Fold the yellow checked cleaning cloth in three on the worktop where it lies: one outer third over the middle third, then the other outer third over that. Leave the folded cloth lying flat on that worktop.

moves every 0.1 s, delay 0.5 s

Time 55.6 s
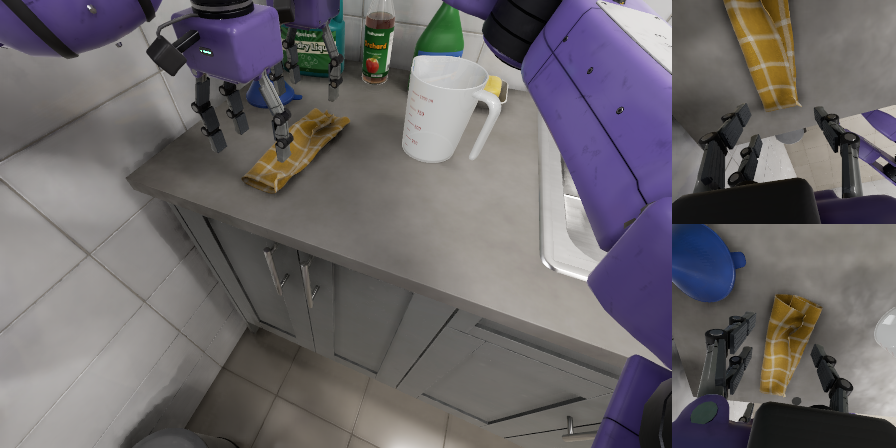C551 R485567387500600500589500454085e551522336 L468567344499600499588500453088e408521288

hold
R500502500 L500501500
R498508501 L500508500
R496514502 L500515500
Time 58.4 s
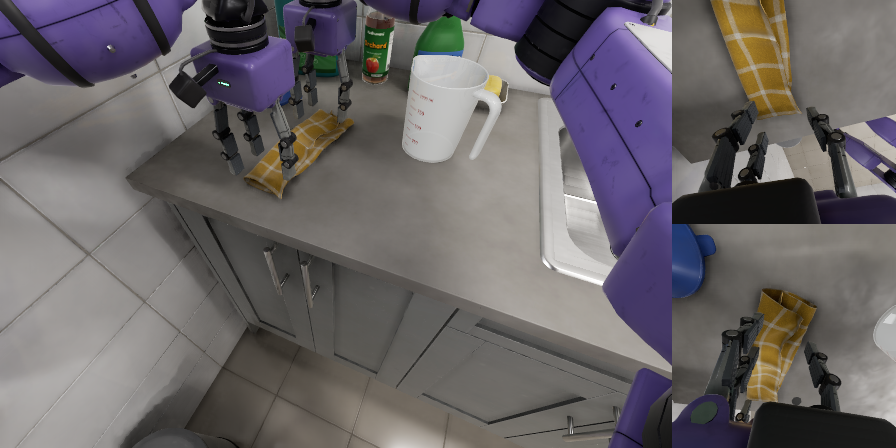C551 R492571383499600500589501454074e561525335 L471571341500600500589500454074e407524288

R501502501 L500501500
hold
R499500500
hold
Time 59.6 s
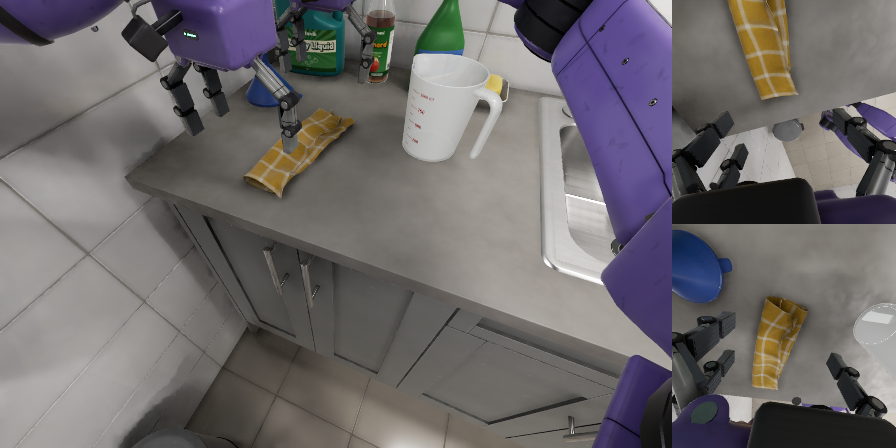C551 R494560386500600500589500454128e558520335 L468559338500600500589500454128e405521286

hold
hold
hold
hold
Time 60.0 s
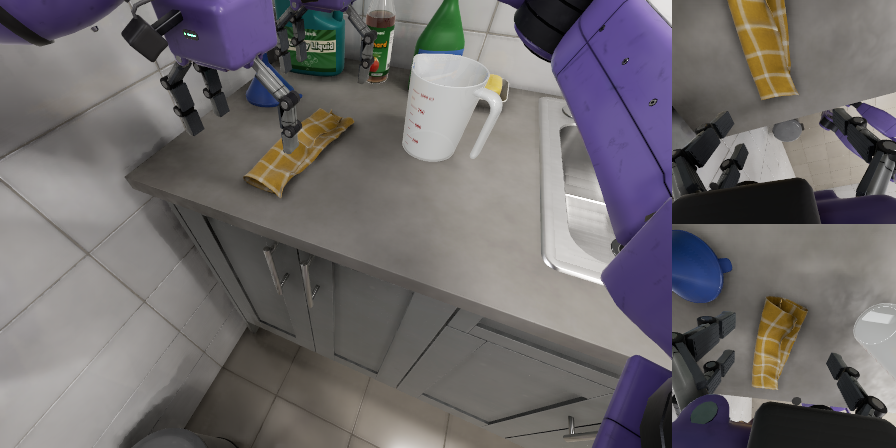C551 R494560386500600500589500454128e558520335 L468559338500600500589500454128e405521287

done
